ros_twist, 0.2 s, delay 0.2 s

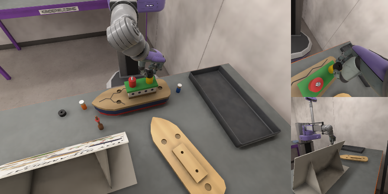R 669 16 170, 1 0 -100, -52 85 0, 22, tips 15 28 121, 24 65 123, 6 65 123, -7 29 64, -17 31 57. Base. Camera 1102 -79 574, -61 11 -79, 17 99 1

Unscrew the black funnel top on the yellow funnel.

twist: {linear: {x: 0.002, y: -0.004, z: -0.001}, angular: {x: 0.01, y: 0.02, z: -0.33}}
gripper: {position: 0.025}
thumb: {thumb_x: 0.002, thumb_y: -0.005, thumb_z: 0.001}
index: {index_x: 0.000, index_y: 0.000, index_z: 0.000}
middle: {middle_x: 0.000, middle_y: 0.000, middle_z: 0.000}
ring: {ring_x: -0.005, ring_y: 0.000, ring_z: -0.005}
little: {little_x: 0.000, little_y: 0.000, little_z: 0.000}
cmd_vel: {linear: {x: 0.000, y: 0.000}, angular: {z: 0.00}}
